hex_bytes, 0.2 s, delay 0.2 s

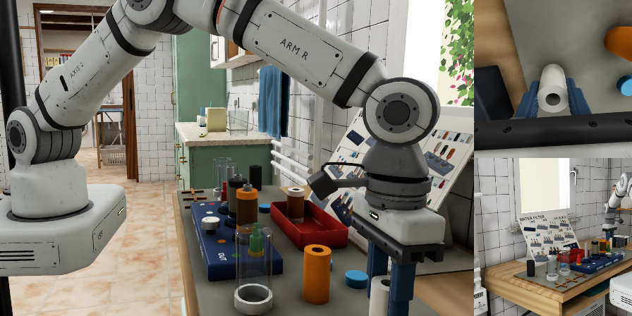R 179 244 397, 0 100 0, -16 0 99, 35. Base. Camera 309, 0 18 98, 100 0 0

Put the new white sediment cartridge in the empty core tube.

80E7F66F9800800800C41800800800
